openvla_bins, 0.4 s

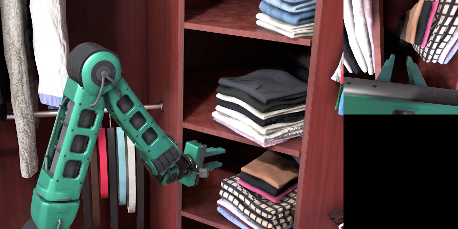R 151 137 1715, 64 -7 77, -21 95 25, 36. Camera 1009, 1 -93 -36

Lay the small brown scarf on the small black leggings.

done
